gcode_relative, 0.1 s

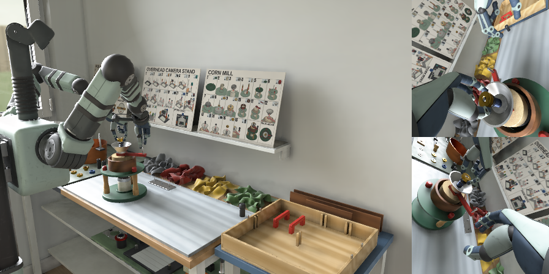R 432 -98 283, 0 0 -100, 74 67 0, 39, tips 13 13 105, 20 65 106, 5 65 105, -8 34 55. L 448 78 273, 0 0 -100, -82 57 0, 11, tips 5 -23 104, 21 -56 106, 6 -37 58, -8 -35 52. Base. Camera -376 -1211 657, 70 66 -25, 68 -73 -1

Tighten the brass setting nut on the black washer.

T1 G91 G1 X0.0 Y0.0 Z0.0 A0.0 B0.0 C0.0 S39.2
T2 G91 G1 X0.0 Y0.0 Z0.0 A0.0 B0.0 C0.0 S0.0
T2 M100 (thumb) -0.4 -1.0 0.0
T2 M100 (index) 0.5 0.9 -0.1
